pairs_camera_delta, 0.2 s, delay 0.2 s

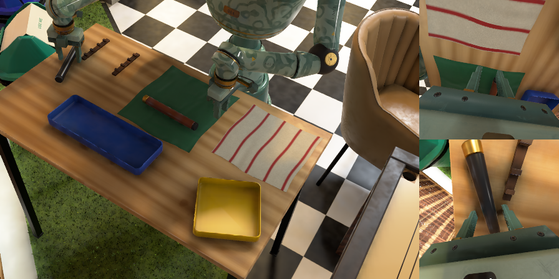R -494 -291 1675, -8 65 75, 99 17 -4, 56. L 34 -88 1454, -8 65 75, -57 59 -57, 32. Base. Camera 1127, 7 -65 -75

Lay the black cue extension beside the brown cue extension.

R: position x=+0 y=+1 z=+0 rotation rx=-0.2 ry=-0.2 rz=+0.2 grip=-40 | L: position x=+0 y=+0 z=+0
